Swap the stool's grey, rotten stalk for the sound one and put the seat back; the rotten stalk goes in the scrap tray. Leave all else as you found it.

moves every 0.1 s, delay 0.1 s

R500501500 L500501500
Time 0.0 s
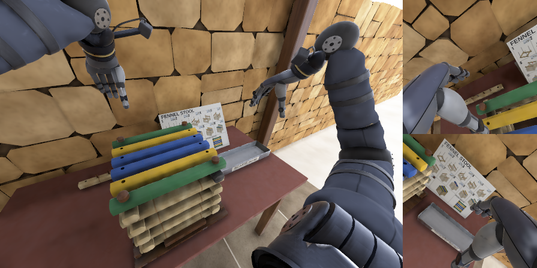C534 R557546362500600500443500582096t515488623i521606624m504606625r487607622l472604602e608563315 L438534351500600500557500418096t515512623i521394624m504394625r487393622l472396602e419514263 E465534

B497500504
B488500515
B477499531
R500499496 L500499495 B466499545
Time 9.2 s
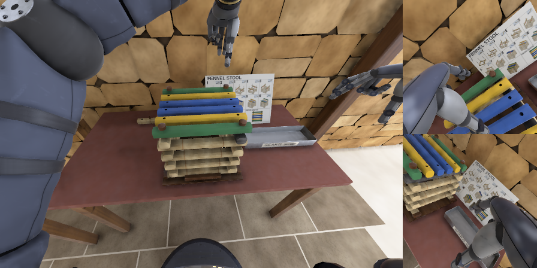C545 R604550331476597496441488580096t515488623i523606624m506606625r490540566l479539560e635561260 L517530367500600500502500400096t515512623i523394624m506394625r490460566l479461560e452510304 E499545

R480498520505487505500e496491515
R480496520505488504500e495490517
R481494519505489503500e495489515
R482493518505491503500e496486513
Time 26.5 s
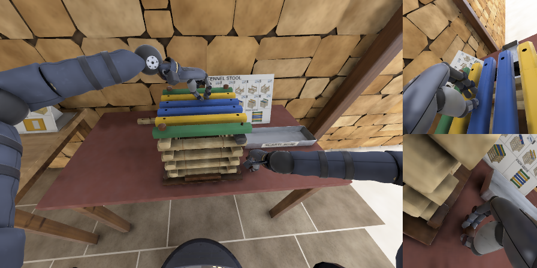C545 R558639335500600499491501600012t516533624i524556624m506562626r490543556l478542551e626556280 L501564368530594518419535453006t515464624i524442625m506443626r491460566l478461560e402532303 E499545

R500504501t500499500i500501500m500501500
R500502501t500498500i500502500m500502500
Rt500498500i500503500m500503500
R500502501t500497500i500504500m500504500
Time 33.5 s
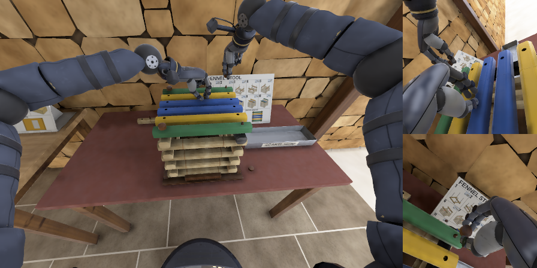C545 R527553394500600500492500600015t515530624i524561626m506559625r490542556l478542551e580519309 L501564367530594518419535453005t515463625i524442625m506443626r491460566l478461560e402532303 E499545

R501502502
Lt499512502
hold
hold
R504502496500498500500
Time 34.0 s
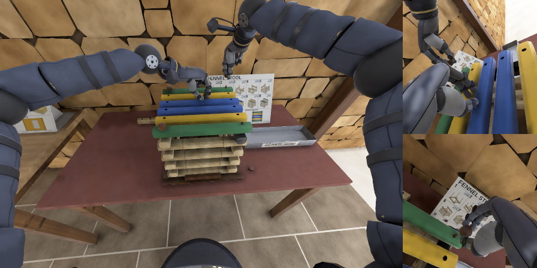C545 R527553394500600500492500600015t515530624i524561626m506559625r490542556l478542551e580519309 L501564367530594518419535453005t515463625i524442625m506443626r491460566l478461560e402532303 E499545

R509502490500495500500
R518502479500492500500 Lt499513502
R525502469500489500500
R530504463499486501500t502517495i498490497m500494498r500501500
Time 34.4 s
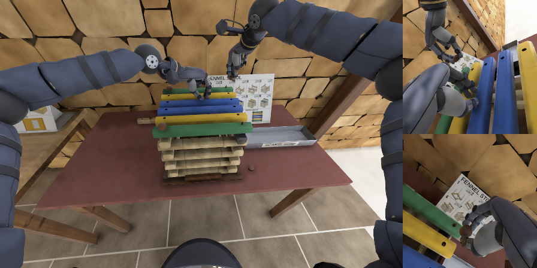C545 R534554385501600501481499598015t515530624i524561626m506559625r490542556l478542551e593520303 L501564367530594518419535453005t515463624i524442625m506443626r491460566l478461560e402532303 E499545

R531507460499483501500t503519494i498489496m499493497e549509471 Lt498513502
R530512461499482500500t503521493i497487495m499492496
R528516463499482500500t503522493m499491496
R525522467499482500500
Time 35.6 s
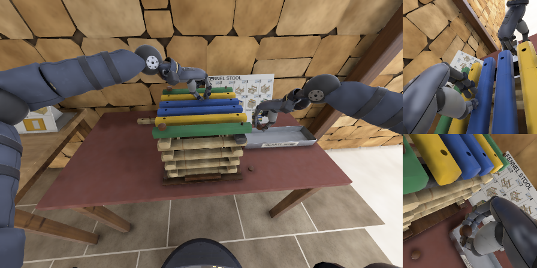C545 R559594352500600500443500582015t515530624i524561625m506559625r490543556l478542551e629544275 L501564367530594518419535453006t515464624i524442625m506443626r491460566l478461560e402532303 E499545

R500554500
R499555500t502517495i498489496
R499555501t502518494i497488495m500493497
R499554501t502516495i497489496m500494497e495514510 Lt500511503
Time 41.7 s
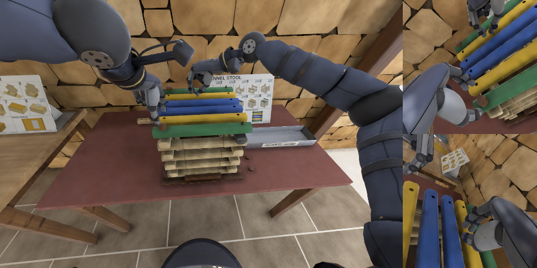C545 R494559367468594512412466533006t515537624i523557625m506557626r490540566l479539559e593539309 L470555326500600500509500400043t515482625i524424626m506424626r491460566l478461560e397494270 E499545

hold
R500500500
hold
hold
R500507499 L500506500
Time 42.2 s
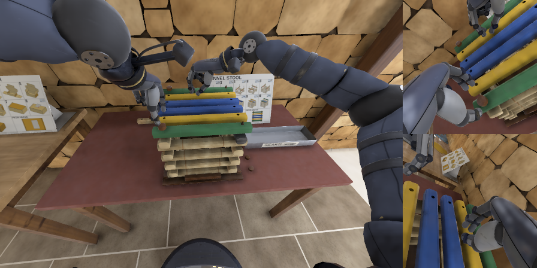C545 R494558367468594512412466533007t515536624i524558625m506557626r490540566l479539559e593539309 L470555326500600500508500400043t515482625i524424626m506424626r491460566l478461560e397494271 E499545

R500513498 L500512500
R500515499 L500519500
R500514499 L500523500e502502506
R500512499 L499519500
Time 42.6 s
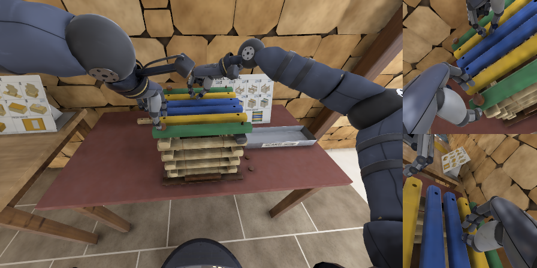C545 R494564366468594512412466533006t515536624i524558625m506557626r490540566l479539559e594541309 L470562326500600500509500400044t515483625i524424626m506424626r491460566l478461560e398496273 E499545

R501509500 L500512499t500494500i500506500m500505500
R500509500 L500507500t500486500i500514500m500512500
L499505501t500486500i500514500m500512500
Rt501495501 Lt500487499i499514499m500513499
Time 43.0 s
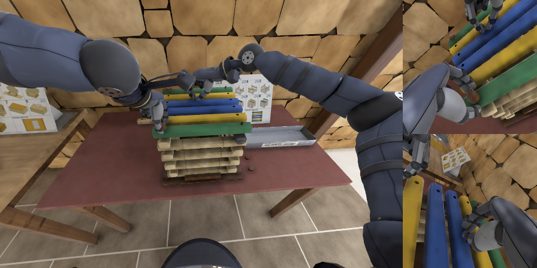C545 R494564367468594512412465533003t515540623i524558625m506557626r490540566l479539559e595542309 L470565326500600500508500400021t515471625i524435626m506434626r491460566l478461560e398496274 E499545

Rt501494502 Lt500496499m500506499
Lt500498499i499504499m500501499
Rt500493502 Lt501489497i499506498m500504498r500500499l501500498
Rt500492502 Lt502480493i498510496m500507496r500500497l501500497
Lt503475491i498513495m499510495
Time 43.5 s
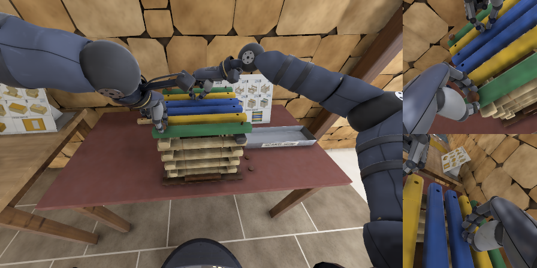C545 R494564367468594512412465533003t515539623i524558625m506557626r490540566l479539559e595542309 L470565326500600500509500400016t515469624i524439626m506438625r491460565l479461558e398496274 E499545

Rt500491502 L500498501m499510496r500500497l501500497
L500495501t502478492r499500497
Rt500490503 L499492501l500500498
L499490501r500500497l500500498
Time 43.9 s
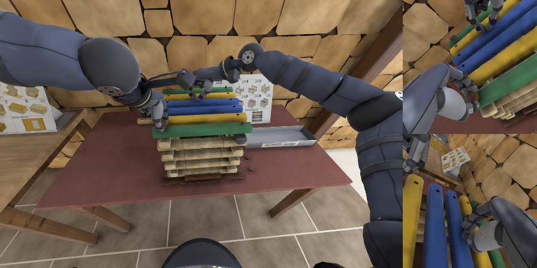C545 R494564367468594512412465533004t515538623i524558625m506557626r490540566l479539559e595542309 L470563326500600500508500400014t515468624i524440625m506438625r490460561l479461555e398496273 E499545

Rt500490503 L499486501t502485495i498508497m500507497l500500498
L500480502r500499497l500499498
Rt501489502 L500481501l500499498
L500486501r500499498e501495493
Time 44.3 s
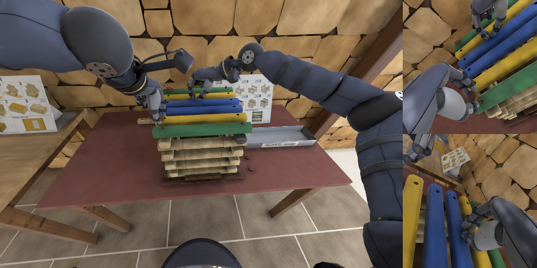C545 R494564367468594512412465533004t515538624i524558625m506557626r490540566l479539559e595542309 L470555326500600500509500400015t515469624i524440625m506438625r490459558l479460553e397495271 E499545

Rt501488502 L500494501
Rt501488503 L500499501r500499499l500499499
hold
Rt501488503
Rt501487502 Lr499499499l500499499
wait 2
Rt501487503 L500502502
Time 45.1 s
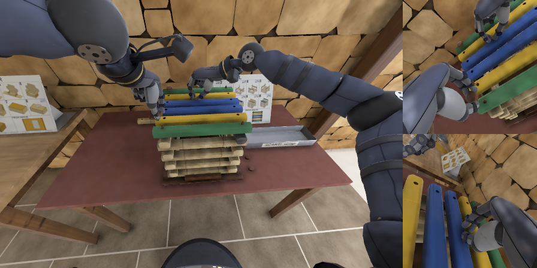C545 R494564367468594512412465533005t515537624i524558625m506557626r490540566l479539559e595542309 L470553326500600500508500400015t515469624i524440625m506438625r490458556l478458551e398494270 E499545

hold
Rt501487503
Rt501486503
hold
L498501502500501500500
L493502503500503500500
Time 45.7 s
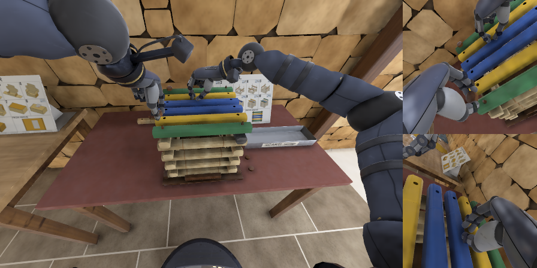C545 R494564367467594512412465533006t515537624i524558625m506557626r490540566l479539559e595542309 L469553327500600500508500400015t515469624i524440625m506438625r490458556l478458551e397494270 E499545

L486503506500507500500
Rt501485503 L477504509500513500500
L472507511500516500500
L470511511500518499500t501483495m500508496r500499500
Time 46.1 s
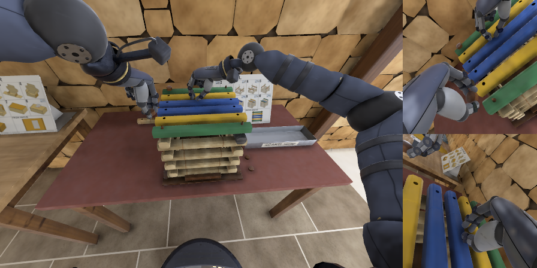C545 R494564367467594513412465533006t515537624i524558625m506557626r490540566l479539559e595542309 L461555330500600500491500400015t515469624i524440625m506438625r490458556l478458551e386503268 E499545

L472515511500519500500t502481494i498510497m500509496e470532489
L474518510500519500500t502479493i498511497m500510496e475530489
L477524509500517500500t502478492i498511496m500511495
L477531508500513500500
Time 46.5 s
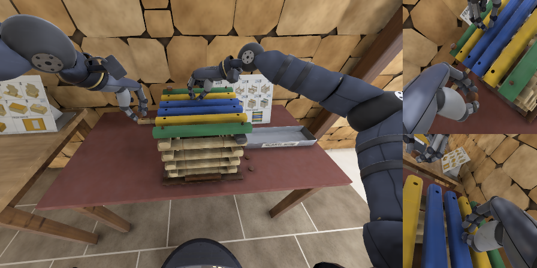C545 R494564367467594513412465533006t515536624i524558625m506557626r490540566l479539559e595542309 L449562334500600500464500407014t514468624i524440626m506438625r490457556l478458551e375517264 E499545

L479540508500508500500
L482549507
Rt502486503 L487554505
L492556503t503485495i498507498m499508497e493526502
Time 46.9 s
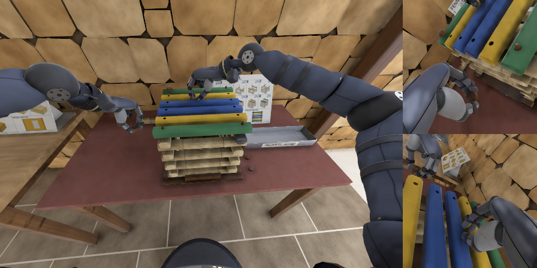C545 R494564367467594513412465533006t515536624i524558625m506557626r490540566l479539559e595542309 L441582336500600499458500409014t514468624i524441625m507438625r490457556l478458551e370529262 E499545

L497556502e495528506
L499556502t503483495
L500556502t503481494i498510497m500510496
L501556501t503479493i498511496
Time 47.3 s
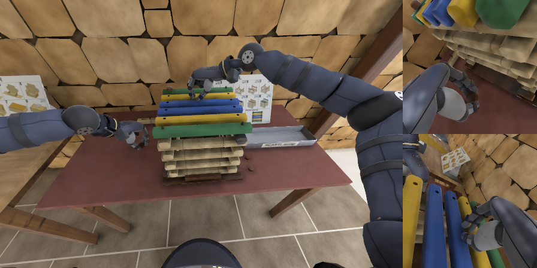C545 R494564367467594513412465533006t515537625i524558625m506557626r490540566l479539559e595542309 L440606337500600499458500409014t515468624i524440626m506438625r490457556l478458551e369540266 E499545

L501556500t503478492m500511495e502525511
L501556500i498511496m499511495e503525512
L500552501
L500544501
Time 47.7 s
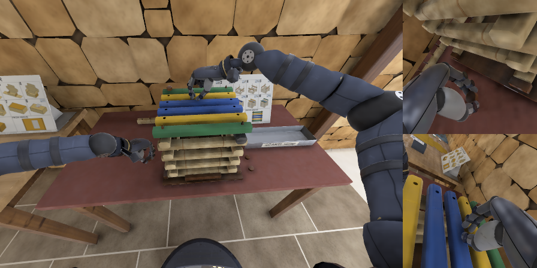C545 R494564367467594513412465533006t515537625i524558625m506557626r490540566l479539559e595542309 L441629337500600499458500409014t515468624i524440626m506438625r490457556l478458551e370549271 E499545

Rt501486502 L500533500
L500521500
L500512500t501489497i499505498m500506498
L500506501t500501500i500501500m500501500
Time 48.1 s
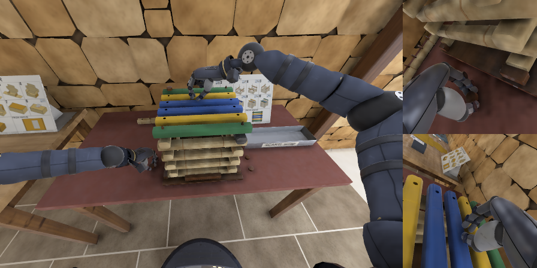C545 R494564367467594513412465533006t515537624i524558625m506557626r490540566l479539559e595542309 L440639336500600500458500409014t515468624i524440626m506438625r490457556l478458551e371554273 E499545

L500503501t500501500i500499500m500499500
Lt500502500i500497500m500497500
Lt500502500i500496500m500496500
Lt500507500i500489500m500492500r500501502l500501501
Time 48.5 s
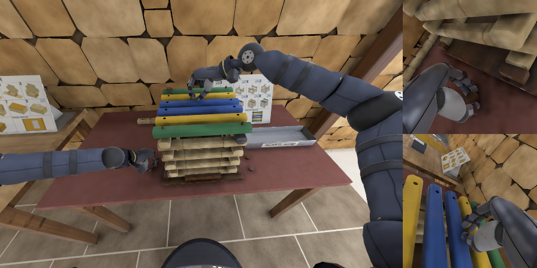C545 R494564367467594513412465533006t515537624i524558625m506557626r490540566l479539559e595542309 L440640337500600500458500409020t514471624i524438626m506435625r490457556l478458551e371555274 E499545

Lt501513500i500484500m500490500r500500504l501503503
Lt501513500i500484499r500501505l500501504
Lt500506500i499489499r500501503l501501503
Lt500499500i499499500r500503504l501501506
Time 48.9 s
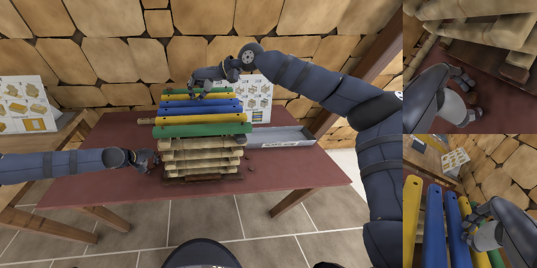C545 R494564367467594513412465533006t515537624i524558625m506557626r490540566l479539559e595542309 L440640337500600500458500409046t515484624i524420625m506425625r490458561l478460554e371555274 E499545

L500497501i500504500r500502504
L500490501t500498500i500505500
L500478501t500494499i500501500m500503499r500500502
L500463501t499500500i500501500m501500500r500500502e496480491
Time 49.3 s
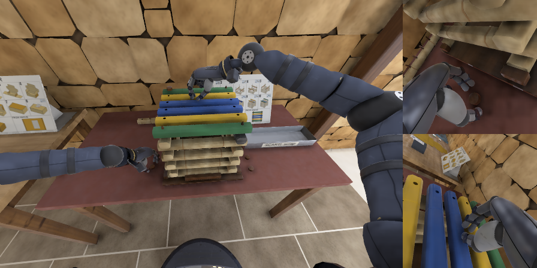C545 R494564367467594512412465533006t515536624i524558625m506557626r490540566l479539559e595542309 L440635337500600500458500409041t515480624i523424625m506425625r490460565l479461559e371552272 E499545

L500452500t500501500e495476488
L500447500
L501446500m500499500
L501445500
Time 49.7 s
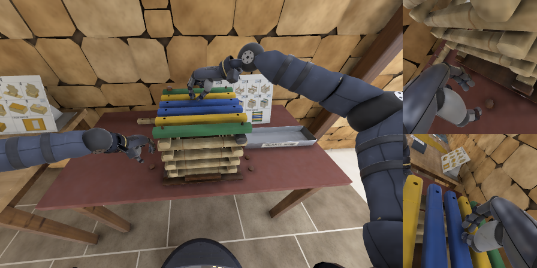C545 R494564367467594512412465533006t515536624i524558625m506557626r490540566l479539559e595542309 L440612337500600500458500409041t515481624i524424625m507425625r490460566l479461559e368543266 E499545

L501444501
L501444502e501481494
Rt500487502 L502444505e504479499
L504445509e507479505
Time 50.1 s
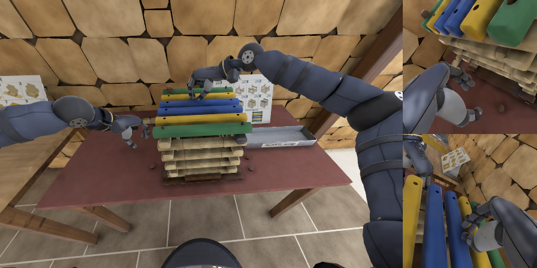C545 R494564367467594512412465533006t515537624i524558625m506557626r490540566l479539559e595542309 L441587337500600500458500409042t515481624i524424625m507424625r490460566l479461559e368536263 E499545

L507448516e511477512
Rt501487503 L510451523e516475518
L514457529500496500500t500501500e521473523
L517464535500490500500
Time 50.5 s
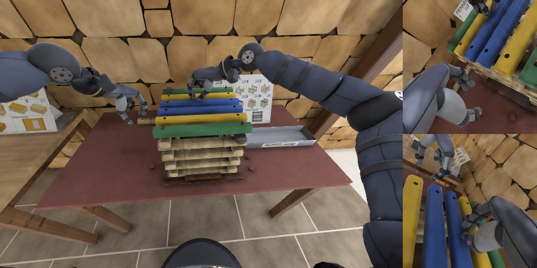C545 R494564367468594512412465533006t515537624i524558625m506557626r490540566l479539559e595542309 L445565346501600500460500408042t515481624i524424625m507424625r490460566l479461559e375525271 E499545

L519472542500485501500
L520481546500482501500
L522488549501482500500
L523494551501482500500e546484534
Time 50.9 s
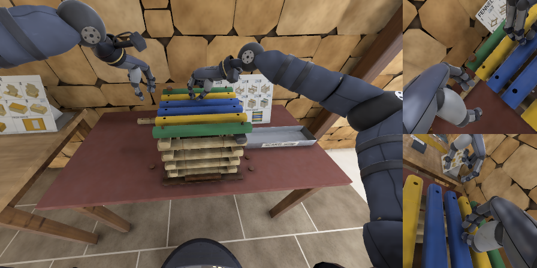C545 R494564367467594513412465533006t515537624i524558625m506557626r490540566l479539559e595542309 L453555365500600499483500401043t515482624i524424625m507424625r490460566l479461559e391515285 E499545

Rt501488502 L522499551501484500500e549488533
L521502550501485500500e549495531
L518503542501488500500
Rt501487503 L513503529501492501500
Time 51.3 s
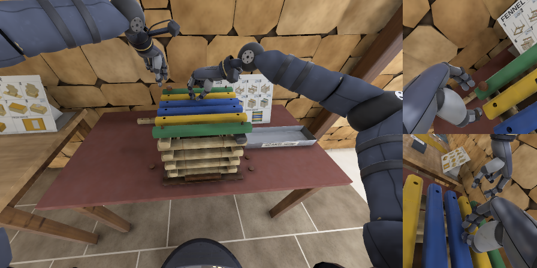C545 R494564367468594512412465533005t516537623i524558625m506557626r490540566l479539559e594542309 L462554385501600499505499400043t515482624i524424625m507424625r490460566l479461559e411512298 E499545

L506503516501496501500
L501503506501498500500
L499502502
hold
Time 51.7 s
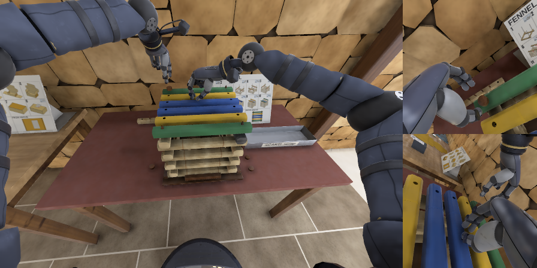C545 R494564367468594513412465533006t515537624i524558625m506557626r490540566l479539559e595542309 L464554389500600500509500400043t515482624i524424625m507424625r490460566l479461559e416513301 E499545

hold
Rt501488503 L501507501
L501514500
L500521500
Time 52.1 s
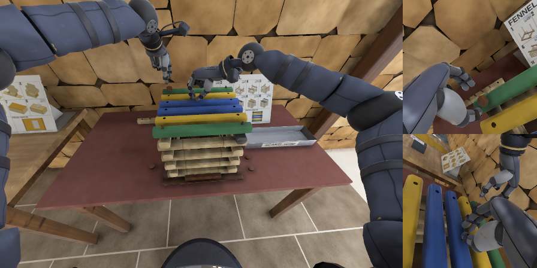C545 R494564367467594512412465533005t515537624i524558625m506557626r490540566l479539559e595542309 L464557389500600500509500400043t515482624i524424625m507424625r490460566l479461559e415514301 E499545

L500525501
L500521501
L500514501t500496500i500503500m500504500e500501501
L500508501t500488500i500511500m500512500
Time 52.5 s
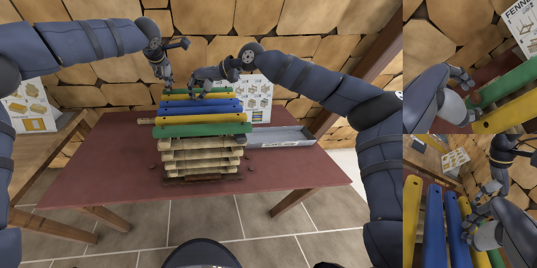C545 R494564367467594512412465533006t515537624i524558625m506557626r490540566l479539559e595542309 L464565389500600500509500400041t515481624i524425625m507425625r490460566l479461559e414516302 E499545

Rt500487502 L501504501
Lt500489500i500511500m500512500
L500502501t500490500i500511500m500505500
Lt500503500i500504500m500505500
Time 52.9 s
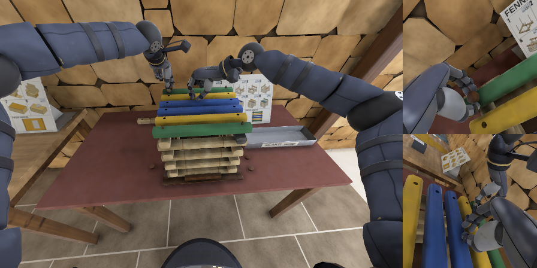C545 R494564367467594512412465533006t515537624i524558625m506557626r490540566l479539559e595542309 L464565389500600500509500400016t515470625i524438626m507438626r490460566l479461559e414516302 E499545

Lt500499499i500500499m499502499
Lt501489497i499503498m499505498r500499498l500499499
Lt502479493i498507497m499508496r500500497l500500498
L500499501t503478493i498509498m500509496r500500497l501500497
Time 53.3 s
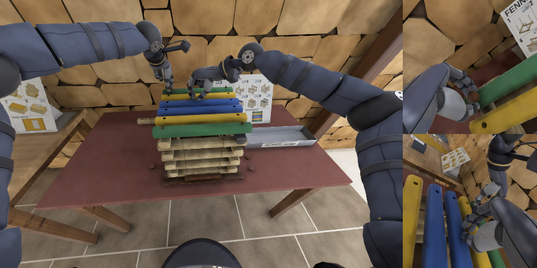C545 R494564367467594512412465533006t515537624i524558625m506557626r490540566l479539559e595542309 L464565389500600500509500400016t514470624i524439625m506439625r490460565l479461558e414516302 E499545

L500495501t502483495i499507498m500508497r500500497l501500497
L500492502t503482494i499508497m500509496r500500497
L500488501t503479493i499510497m499510496r500500497l500500498
Rt500488503 L500485500t503485495i498509497m499507497r500500497l500500498
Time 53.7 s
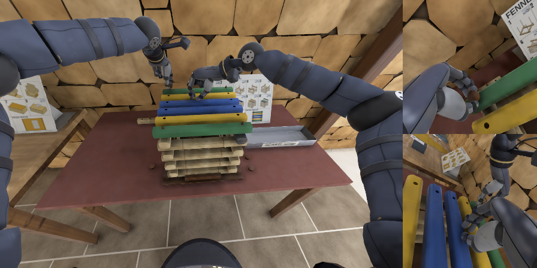C545 R494564367468594512412465533006t515537624i524558625m506557626r490540566l479539559e595542309 L464562389500600500509500400012t515467624i524439625m506441625r490460561l479461555e414515302 E499545

L500481500t502487496i498508497m499506497l500500498
L501482501i498509497r500499497l500499498
L501486501l500499498
L500493501m500505498r500499498
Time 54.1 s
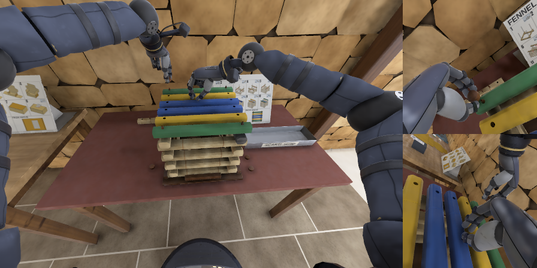C545 R494564367467594512412465533006t515537624i524558625m506557626r490540566l479539559e595542309 L464554389500600500509500400014t515468624i524438625m506441625r490459558l479460552e416513301 E499545

hold
Lr500499499l500499499
hold
L499502500
L496502496t501486496r499499499l500499500
